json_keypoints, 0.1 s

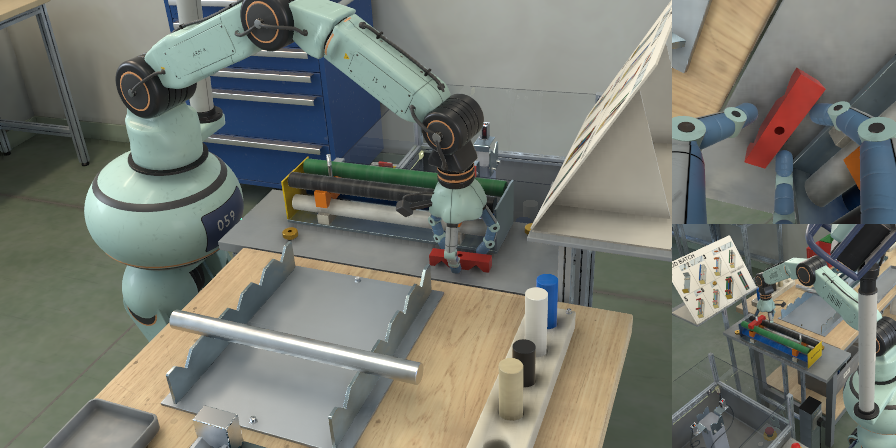R 633 -89 923, -1 9 -100, -6 99 9, 54, tips 0 -35 146, 30 18 146, -30 18 146. Base. Camera 1012 -1211 1687, -41 76 -50, 90 42 -11
{"arm": {"points": [634.3, -99.5, 1042.5, 635.6, -125.5, 919.6, 630.9, -52.1, 926.2], "thumb": [0.0, -35.3, 146.4], "index": [29.9, 17.7, 146.4], "middle": [-30.0, 17.6, 146.2]}, "base": [0.0, 0.0, 0.000]}

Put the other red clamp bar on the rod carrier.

{"arm": {"points": [634.4, -99.5, 1042.6, 635.0, -114.8, 920.8, 631.8, -63.0, 925.4], "thumb": [0.0, -23.9, 146.4], "index": [19.6, 11.5, 146.4], "middle": [-20.0, 11.6, 146.2]}, "base": [-0.1, 0.0, 0.000]}
